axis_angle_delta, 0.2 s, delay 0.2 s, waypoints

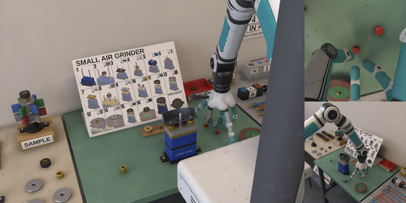R 575 -154 43, -1 1 -100, 16 -99 -1, 22, tips 0 -14 143, 111 -36 131, 13 17 144, -13 17 144, -111 -36 131. Base. Camera -272 417 775, 80 -29 -53, -37 -93 -5

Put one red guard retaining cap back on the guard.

position: 0.0 0.0 -0.4; rotation: -0.50 -0.75 -0.44 0.3; gripper: 1.3; thumb: 0.0 -0.8 0.4; index: 0.1 -0.1 -0.1; middle: 0.0 0.0 0.2; ring: 0.0 0.0 0.2; little: -0.2 0.0 -0.2
